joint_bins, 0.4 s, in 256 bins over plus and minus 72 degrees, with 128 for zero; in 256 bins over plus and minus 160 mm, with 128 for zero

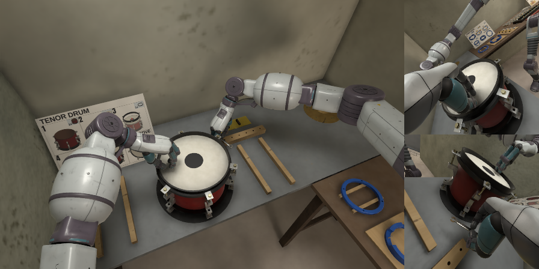R joints 91 53 -78 75 115 -71 -80, 751 -329 71, 1 0 -100, -4 100 0, 0, tips 25 45 133, 27 68 136, 9 55 81. L joints 96 26 -71 73 117 -84 -76, 735 -16 205, -8 -15 -99, 50 85 -17, 6, tips 21 -45 153, 30 -71 155, 6 -72 154. Torso joints 478. Base. Camera 323 218 877, 47 -47 -75, -71 -70 0

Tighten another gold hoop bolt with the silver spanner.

128 130 127 130 129 108 99 0 128 128 128 128 128 128 128 128 128 128 128 128 128 128 128 128 25 128 128 128 128 128 128 128 128 128 128 128 128 128
